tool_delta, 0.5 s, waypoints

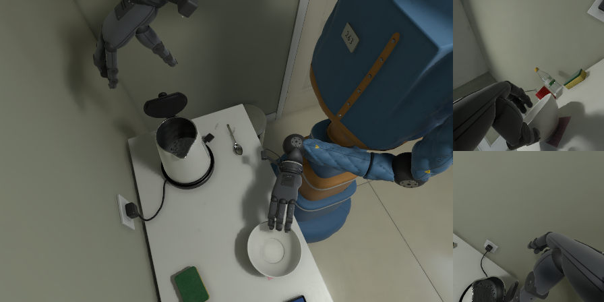R -180 393 377, 0 100 0, -95 0 -33, 96, tips 17 -13 122, 29 106 124, 6 107 125, -18 107 121. L 107 789 178, -9 69 -72, 27 71 65, 42, tips 17 -16 123, 26 -76 124, 6 -74 125, -16 -80 121. Camera 867, -4 89 45, 100 4 0

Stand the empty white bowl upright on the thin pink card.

R499500500500500500500 L491472408500500500501t500499501i500500500m500498499r500504500
